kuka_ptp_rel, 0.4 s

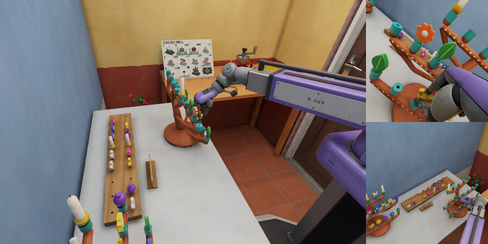R joints 60 83 67 40 -68 -74, 445 -449 956, 7 1 -100, 100 6 7, 0, tips 16 39 121, 16 63 122, 7 32 70, -8 29 64, -17 31 56. Torso joints 710. Base. Camera 683 267 1468, -17 -78 -60, -98 18 4

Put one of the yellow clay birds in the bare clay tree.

PTP_REL {A1 -0.05, A2 -0.70, A3 0.7, A4 0.17, A5 0.57, A6 -0.44}
